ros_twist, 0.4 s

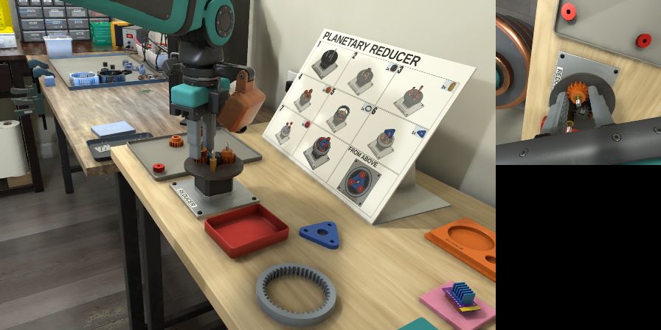R 475 281 90, 0 0 -100, 81 59 0, 31. Camera 255 -378 394, 39 81 -43, 91 -41 5

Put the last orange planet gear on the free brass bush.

twist: {linear: {x: 0.001, y: 0.030, z: 0.139}, angular: {x: 0.00, y: 0.00, z: 0.20}}
gripper: {position: 0.031}
